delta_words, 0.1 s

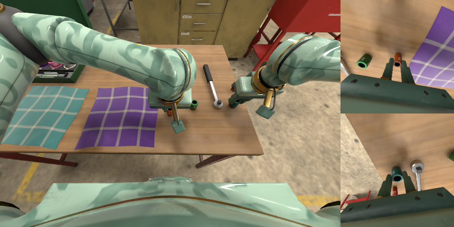R 245 340 249, 0 97 26, -100 0 1, 30. L -1 340 214, 0 97 26, -100 0 1, 20. Base. Head 0 60. Camera 382, 0 87 50, 100 0 0

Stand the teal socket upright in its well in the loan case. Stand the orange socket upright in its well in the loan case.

R up 24 away 1 tipaway 0 close 30 L up 23 away 1 tipaway 0 close 20
